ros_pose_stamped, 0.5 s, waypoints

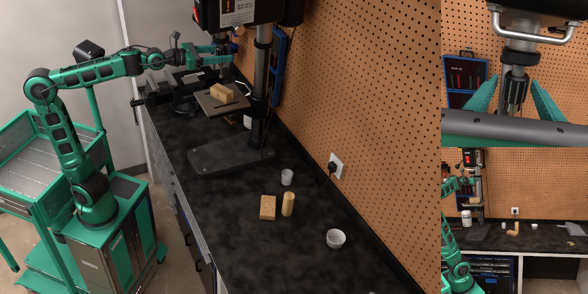R 670 407 563, 77 64 -9, 64 -77 0, 70. Camera 1186 -859 1329, -29 68 -68, 92 39 -1
pose: {position: {x: 0.6700, y: 0.4071, z: 0.5633}, orientation: {x: -0.693, y: -0.250, z: -0.636, w: 0.229}}
gripper: {position: 0.0698}

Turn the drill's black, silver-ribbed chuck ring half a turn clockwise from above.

pose: {position: {x: 0.6600, y: 0.4134, z: 0.5635}, orientation: {x: -0.594, y: -0.439, z: -0.542, w: 0.401}}
